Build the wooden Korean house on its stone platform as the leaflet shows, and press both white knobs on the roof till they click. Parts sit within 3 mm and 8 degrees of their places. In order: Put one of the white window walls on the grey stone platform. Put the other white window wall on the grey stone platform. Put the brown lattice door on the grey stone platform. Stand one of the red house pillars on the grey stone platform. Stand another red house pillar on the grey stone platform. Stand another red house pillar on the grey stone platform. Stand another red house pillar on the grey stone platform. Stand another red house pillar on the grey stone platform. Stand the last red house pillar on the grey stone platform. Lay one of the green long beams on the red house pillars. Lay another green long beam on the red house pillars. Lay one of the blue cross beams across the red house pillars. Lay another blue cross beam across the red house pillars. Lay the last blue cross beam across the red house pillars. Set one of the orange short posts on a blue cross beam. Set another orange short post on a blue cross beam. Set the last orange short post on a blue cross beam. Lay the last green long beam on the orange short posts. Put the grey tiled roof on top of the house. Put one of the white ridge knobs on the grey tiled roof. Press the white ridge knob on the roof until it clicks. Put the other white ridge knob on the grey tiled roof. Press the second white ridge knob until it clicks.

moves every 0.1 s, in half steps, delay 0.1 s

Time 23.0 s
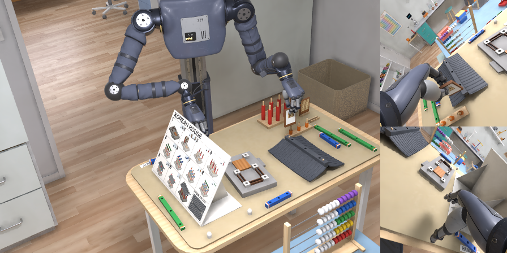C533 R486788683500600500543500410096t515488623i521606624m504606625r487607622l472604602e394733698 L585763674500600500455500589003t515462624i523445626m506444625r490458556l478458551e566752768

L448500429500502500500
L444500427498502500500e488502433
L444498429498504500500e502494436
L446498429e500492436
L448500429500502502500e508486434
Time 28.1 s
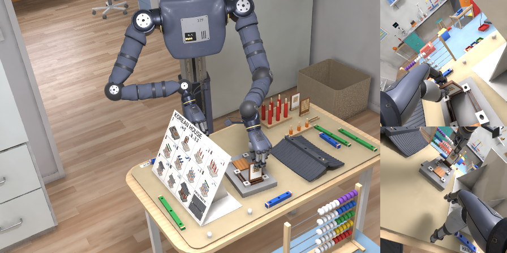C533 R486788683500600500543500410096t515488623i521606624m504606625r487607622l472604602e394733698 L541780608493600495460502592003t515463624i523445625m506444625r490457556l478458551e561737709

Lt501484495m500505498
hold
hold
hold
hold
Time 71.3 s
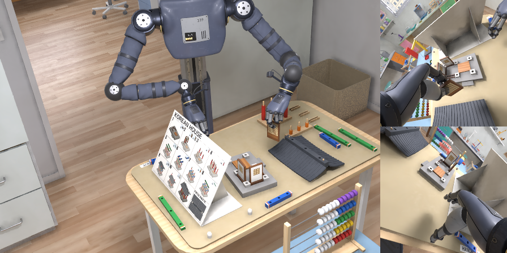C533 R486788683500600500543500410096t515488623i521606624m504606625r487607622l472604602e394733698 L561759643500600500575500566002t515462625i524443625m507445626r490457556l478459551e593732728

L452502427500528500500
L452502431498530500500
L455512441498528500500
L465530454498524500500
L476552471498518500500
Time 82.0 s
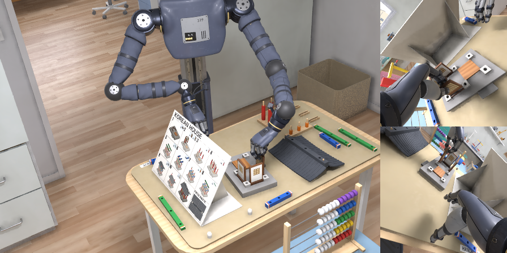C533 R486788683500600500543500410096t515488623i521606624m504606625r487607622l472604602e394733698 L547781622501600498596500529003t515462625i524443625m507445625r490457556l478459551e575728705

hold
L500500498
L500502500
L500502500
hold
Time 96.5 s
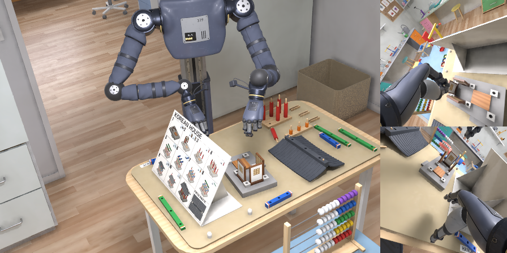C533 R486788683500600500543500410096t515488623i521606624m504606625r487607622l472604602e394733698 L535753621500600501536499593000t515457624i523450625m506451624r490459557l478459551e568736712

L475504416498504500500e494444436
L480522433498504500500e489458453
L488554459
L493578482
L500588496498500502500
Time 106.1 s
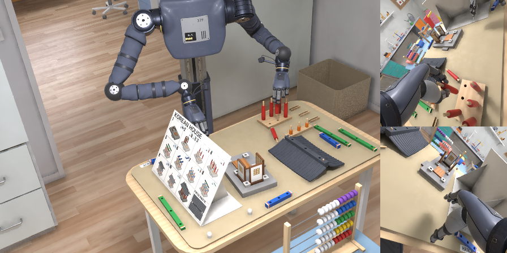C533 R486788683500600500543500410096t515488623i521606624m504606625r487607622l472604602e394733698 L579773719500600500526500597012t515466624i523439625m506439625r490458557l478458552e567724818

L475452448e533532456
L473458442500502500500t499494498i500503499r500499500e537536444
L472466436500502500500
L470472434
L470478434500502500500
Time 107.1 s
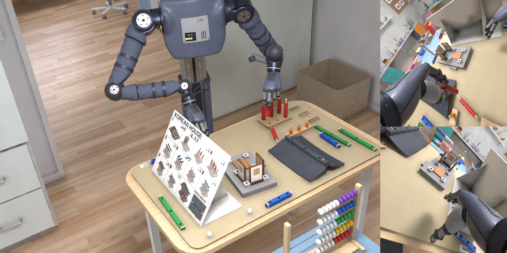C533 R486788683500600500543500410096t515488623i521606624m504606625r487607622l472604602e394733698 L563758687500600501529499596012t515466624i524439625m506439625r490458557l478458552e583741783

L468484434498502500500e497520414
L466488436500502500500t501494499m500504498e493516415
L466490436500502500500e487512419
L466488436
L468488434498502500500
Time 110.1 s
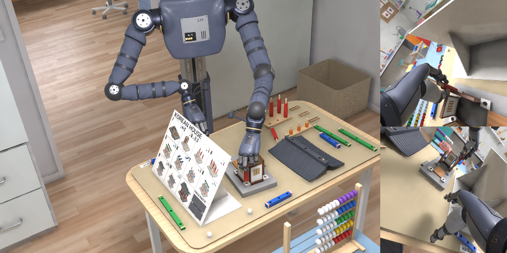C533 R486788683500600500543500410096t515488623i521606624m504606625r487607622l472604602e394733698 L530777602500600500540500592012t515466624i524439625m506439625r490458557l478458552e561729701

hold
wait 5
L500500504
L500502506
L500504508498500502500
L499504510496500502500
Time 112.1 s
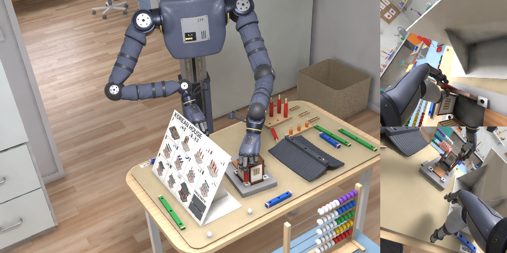C533 R486788683500600500543500410096t515488623i521606624m504606625r487607622l472604602e394733698 L530779605499600498540502592011t515466624i524439625m506439625r490458557l478458552e562732703

L500508502
L500510502
L500508500500500500500
L500506500
hold
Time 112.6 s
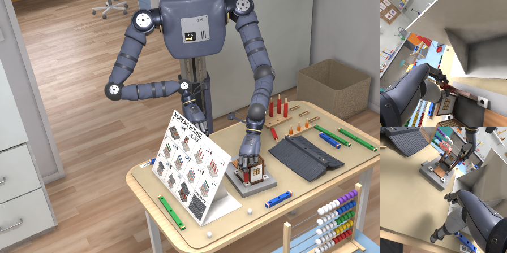C533 R486788683500600500543500410096t515488623i521606624m504606625r487607622l472604602e394733698 L530780604499600498540503592011t516466624i524439625m506439625r490458557l478458552e562732704

hold
hold
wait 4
L502500500
L502498500
L502494500
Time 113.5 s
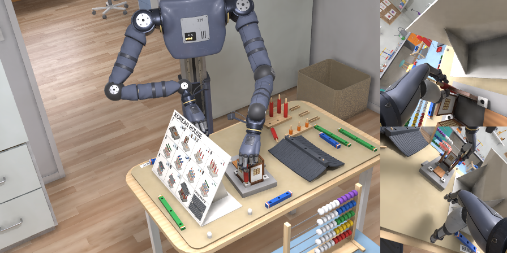C533 R486788683500600500543500410096t515488623i521606624m504606625r487607622l472604602e394733698 L530780605499600498540502592011t516466624i524439625m506439625r490458557l478458552e562732704

L502490498
hold
hold
L500502500
L500504500
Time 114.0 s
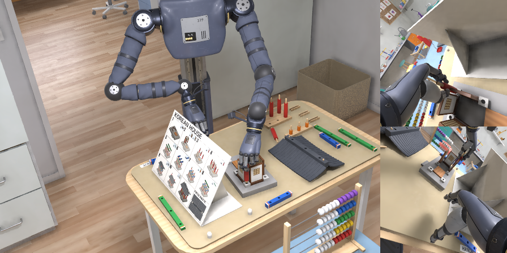C533 R486788683500600500543500410096t515488623i521606624m504606625r487607622l472604602e394733698 L531779604499600498540502592011t516466624i524439625m506439625r490458557l478458552e563732703

L500504500
L500506500
L500506500
L500508502
hold
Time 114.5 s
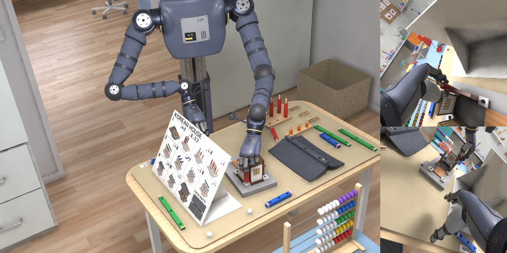C533 R486788683500600500543500410096t515488623i521606624m504606625r487607622l472604602e394733698 L531780604499600498540502592011t516466624i524439625m506439625r490458557l478458552e562732703

hold
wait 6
L498502500
hold
L498504500
L500504500
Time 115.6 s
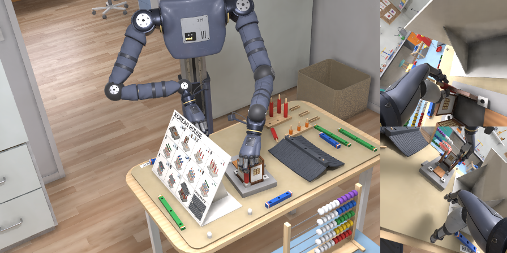C533 R486788683500600500543500410096t515488623i521606624m504606625r487607622l472604602e394733698 L530781604499600498540502592011t516466624i524439625m506439625r490458557l478458552e562732704

hold
L500500500
hold
hold
Lt500497499i500502500m500502499
Lt500501500i500501500m500501500
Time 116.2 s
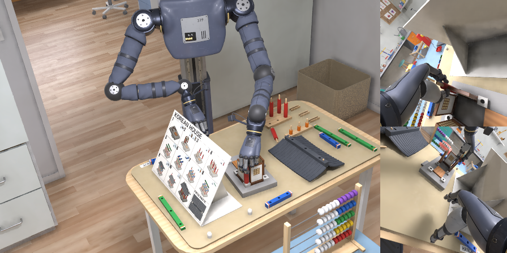C533 R486788683500600500543500410096t515488623i521606624m504606625r487607622l472604602e394733698 L530782604499600498540502592011t516466624i524439625m506439625r490458557l478458552e562732704

Lt500502500i500499500m500498500
Lt500502500i500497500m500497500
L500500500t500503500i500495500m500495500
Lt500505500i500495500m500495500r500500502l500500501
Lt500505500i500497500m500497500r500500503l500502504
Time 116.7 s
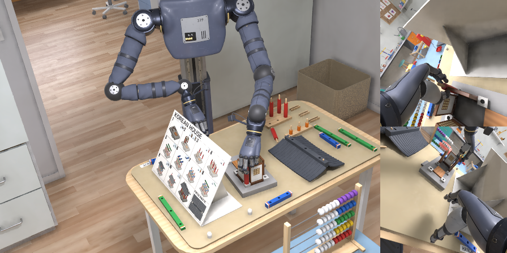C533 R486788683500600500543500410096t515488623i521606624m504606625r487607622l472604602e394733698 L530782604499600498540502592019t515469624i524435625m506435625r490458558l478458552e562732704

Lr500500504l500501503
Lr500502506l501502505
Lr500502504
Lr500502503
Lm500499500r500500502l500500502
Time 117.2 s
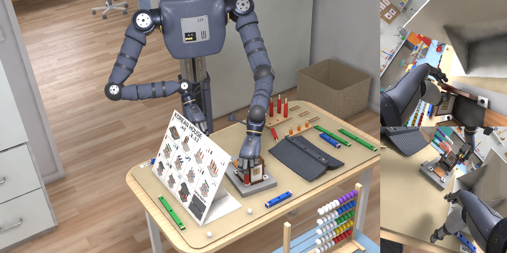C533 R486788683500600500543500410096t515488623i521606624m504606625r487607622l472604602e394733698 L530782604499600498540502592025t515473624i524433625m506433625r490460565l479461558e562732704

hold
Lr500500501l500500501
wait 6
L502478500
L502452500
L500430498
L502422504t500504500i500496500m500497500
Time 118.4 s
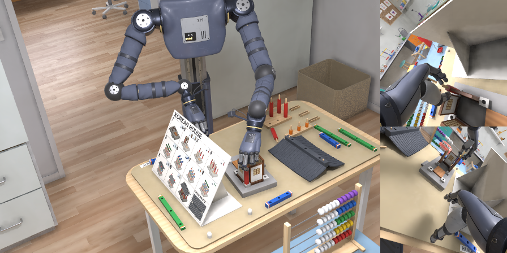C533 R486788683500600500543500410096t515488623i521606624m504606625r487607622l472604602e394733698 L530775604499600498540502592025t515473624i524433625m506432625r490460566l479461559e563732703

L516438529502498500500
L533462560502496500500
L541480579502496500500
L543488581
L541494581502498500500
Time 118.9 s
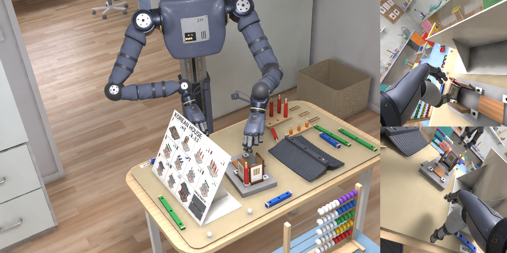C533 R486788683500600500543500410096t515488623i521606624m504606625r487607622l472604602e394733698 L537762617499600498537502593033t515477624i524429625m506429625r490460566l479461559e572734710

L539496580
L539498582504498500500
L543498585
L543498585502498500500
L541496585
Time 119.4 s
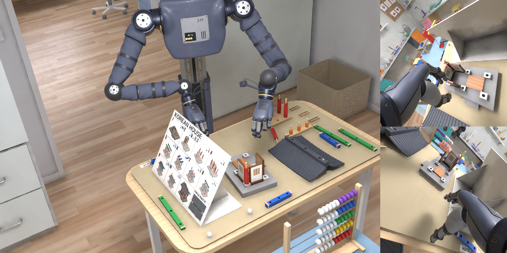C533 R486788683500600500543500410096t515488623i521606624m504606625r487607622l472604602e394733698 L548761639500600499536501593033t515477624i524429625m506429625r490460566l479461559e585738729

L539498582502498500500
L541498581
L541500581502498500500
L541502583
L541502583502498500500
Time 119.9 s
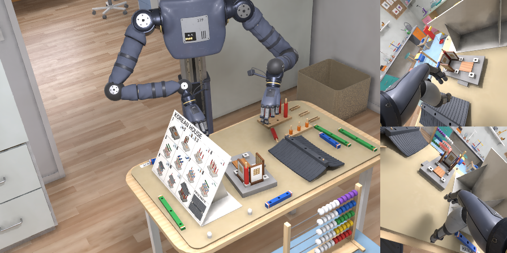C533 R486788683500600500543500410096t515488623i521606624m504606625r487607622l472604602e394733698 L559760661500600499534501594033t515477624i524429625m506429625r490460566l479461559e598735752

L539502582
L537502580502498498500
L535502580502496498500
L537502580
L539502580
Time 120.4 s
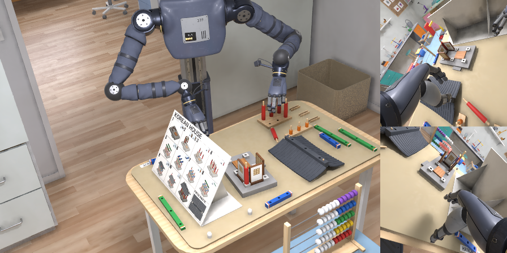C533 R486788683500600500543500410096t515488623i521606624m504606625r487607622l472604602e394733698 L570761683500600500531500595033t515477624i524429625m506429625r490460566l479461559e606723777

L539504580500498500500e482456599
L539506582e464466600
L537506584502498500500e452470597
L535504584502498500500e429492592
L537506582502496498500e403518585
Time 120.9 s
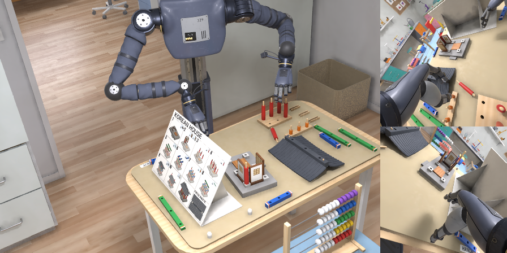C533 R486788683500600500543500410096t515488623i521606624m504606625r487607622l472604602e394733698 L580761705500600499530501595033t515477624i524429625m506429625r490460566l479461559e600711804

L539510582e390530570
L539514580502498500500e389532552
L538518576502496500500e394536534
L530532566502496500500e403540514
L523550551502496500500e412548497
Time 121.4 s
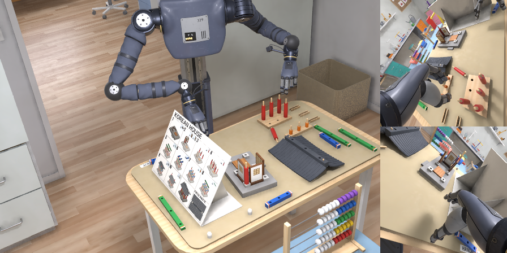C533 R486788683500600500543500410096t515488623i521606624m504606625r487607622l472604602e394733698 L591765727501600500526500597033t515477624i524429625m506429625r490460566l479461559e572718821

L514568529e433550482
L506578508e461538478
L500566498e483522483
L498548498500500500500e491514489
L500536500
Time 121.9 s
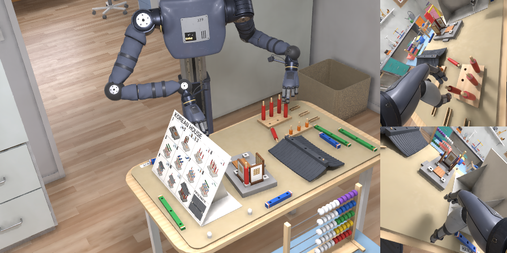C533 R486788683500600500543500410096t515488623i521606624m504606625r487607622l472604602e394733698 L593783732500600500525500597033t515477624i524429625m506429625r490460566l479461559e556729818

L500532500
L500524500
L498516502
hold
L500502500
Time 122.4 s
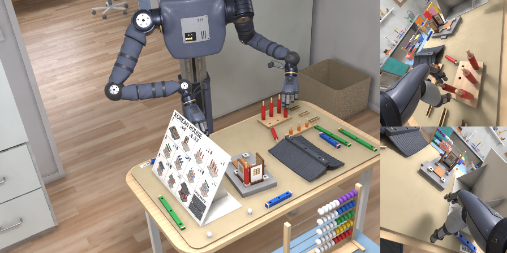C533 R486788683500600500543500410096t515488623i521606624m504606625r487607622l472604602e394733698 L593789732500600500525500597033t515477624i524429625m506429625r490460566l479461559e555730817

hold
hold
Lt500495500i500504500m500504500
Lt500487500i500512500m500511500
Li500512500m500511500
Lt500497500i499502500m500501500
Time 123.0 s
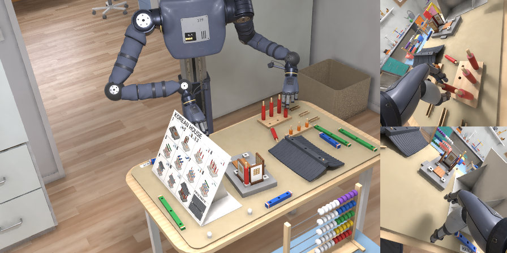C533 R486788683500600500543500410096t515488623i521606624m504606625r487607622l472604602e394733698 L593789732500600500525500597014t515468625i524438626m506438625r490460566l479461559e555730817

Lt501493498i499503499m500502499r500500498l500500498
Lr500500497
Lm500504499l501500497
Li499504499r500500497
Lt500496499r500500497l501499498
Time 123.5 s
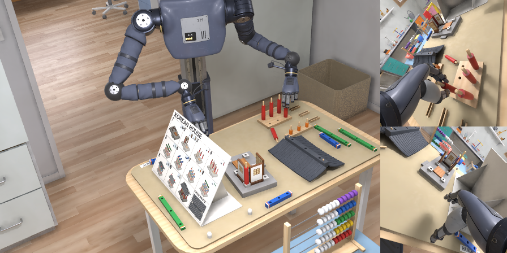C533 R486788683500600500543500410096t515488623i521606624m504606625r487607622l472604602e394733698 L593789732500600500525500597012t515466624i524438626m506439625r490460563l479461557e555730817

Lt500497499m500501500l500500498
Lr500499498l500499498
L500498500i500503499
L498492500
L498486502
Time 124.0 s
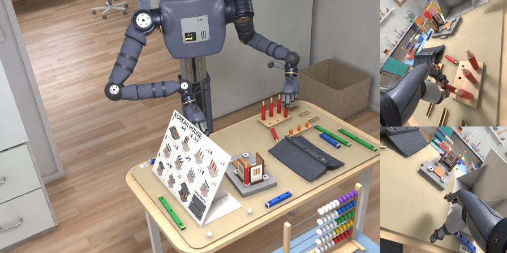C533 R486788683500600500543500410096t515488623i521606624m504606625r487607622l472604602e394733698 L593788732500600500525500597012t515467624i524438625m506439625r490459560l479460554e555730817

L498478502
L498476500
L500480500
L500486500
L500492500
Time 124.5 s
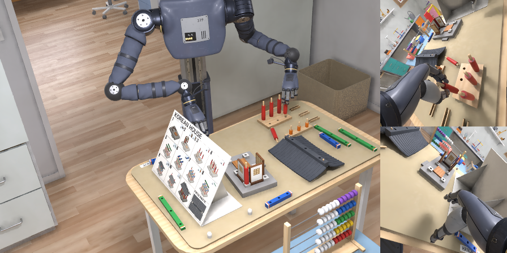C533 R486788683500600500543500410096t515488623i521606624m504606625r487607622l472604602e394733698 L593783732500600500525500597012t515466624i524438625m506439625r490459560l479460554e556728818

hold
L500500500
hold
L500498498
L497486488500502500500
L491470477500504500500
L486458467500506500500
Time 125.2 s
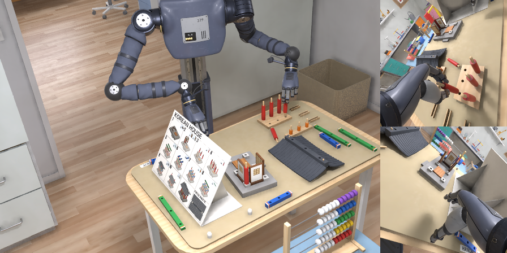C533 R486788683500600500543500410096t515488623i521606624m504606625r487607622l472604602e394733698 L592781730500600500526500597012t515466624i524438625m506439625r490459560l479460554e557728818

L482450459500506500500
L479450453500506500500e534514474
L477454449500506500500e536520466
L473466444500510500500
L469478440500512502500
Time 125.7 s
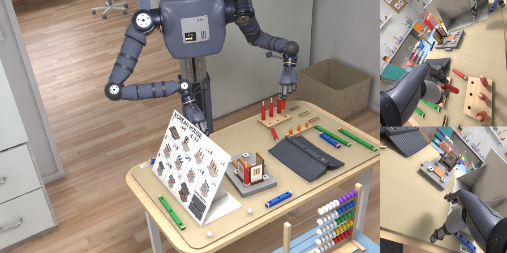C533 R486788683500600500543500410096t515488623i521606624m504606625r487607622l472604602e394733698 L587768718500600500531500595012t515466624i524438625m506439625r490459560l479460554e565731813

L468488438500516502500
L462492438500522500500
L458496437500522500500
L455498439500522500500
L455498441498522500500t501495499i499503499m500502499r500499499e526520433
